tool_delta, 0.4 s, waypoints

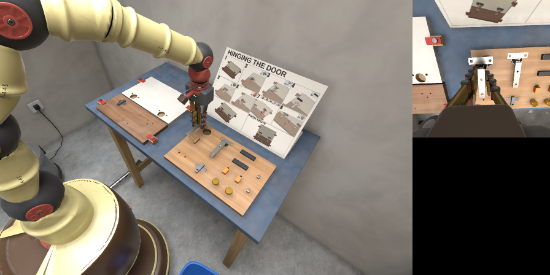R -13 578 578, 0 100 0, 78 0 -63, 17. Base. Camera 642, 2 76 65, 100 -2 0

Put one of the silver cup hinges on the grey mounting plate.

R481335495500500500483 B500500500
